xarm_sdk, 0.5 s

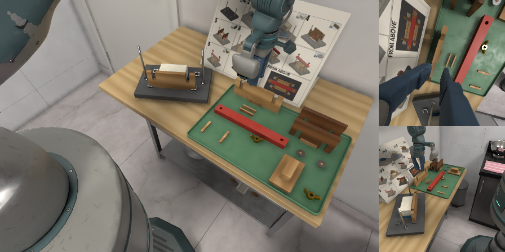R 614 -218 916, -1 1 -100, -98 19 1, 24. Camera 47 -293 1412, 53 29 -80, 43 -90 -5
arm.set_servo_cartesian([613.9, -218.1, 916.3, 179.6, 0.5, -100.8])
arm.set_gripper_position(226)

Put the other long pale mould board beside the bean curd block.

arm.set_servo_cartesian([623.9, -237.7, 872.6, 180.1, 0.2, -102.7])
